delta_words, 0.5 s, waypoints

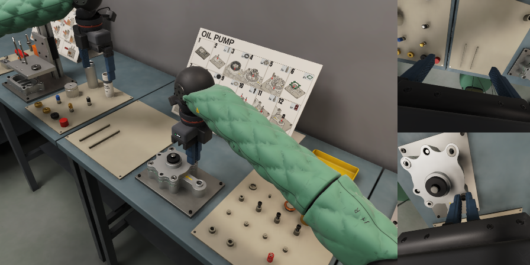R 1 533 588, 1 100 1, 64 -1 77, 10. L -282 406 819, -1 100 0, 77 0 -64, 110. Base. Camera 1388, 2 61 79, 100 -3 0

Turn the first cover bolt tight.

R right 0 tipaway 0 open 6 L right 0 B500500500
